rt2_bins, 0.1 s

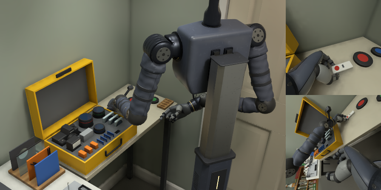R 174 112 159, -51 85 -9, 78 42 -47, 35, tips 15 12 124, 15 81 125, 7 44 74, -10 41 66, -21 39 59. L 524 240 14, 27 -44 -86, -85 -52 0, 13, tips 17 -27 124, 16 -66 125, 7 -44 72, -10 -40 64, -21 -39 58. Base. Camera -1263 836 1290, 78 -32 -53, -37 -93 3

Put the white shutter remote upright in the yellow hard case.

0 128 128 128 128 128 128 161 128 128 128 128 128 128 128 128 128 128 128 128 128 128 128 128 128 132 129 128 127 255 128 128 128 128 128 128 128 128 127 128 128 127 128 128 128 128 128 128
